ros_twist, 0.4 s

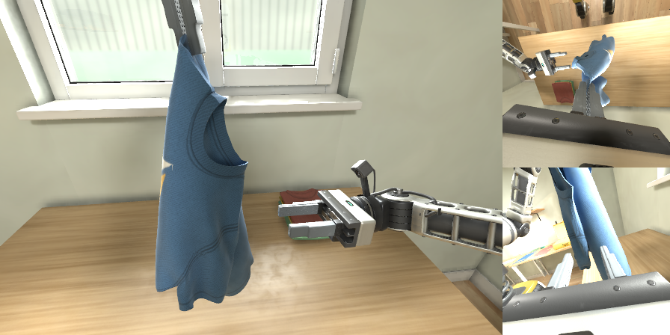R 429 -106 1093, -7 100 5, 99 8 -12, 49. L 432 30 1359, -3 -15 -99, 31 94 -15, 3. Base. Head -6 29. Camera 130 -9 1362, 87 -9 -48, -10 -100 0

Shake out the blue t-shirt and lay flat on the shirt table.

right_twist: {linear: {x: -0.029, y: 0.093, z: 0.023}, angular: {x: 0.20, y: 0.14, z: 0.32}}
right_gripper: {position: 0.049}
left_twist: {linear: {x: 0.000, y: 0.000, z: 0.000}, angular: {x: 0.00, y: 0.00, z: 0.00}}
left_gripper: {position: 0.006}
cmd_vel: {linear: {x: 0.000, y: 0.000}, angular: {z: 0.000}}
head: {pan: 0.00, tilt: 0.00}
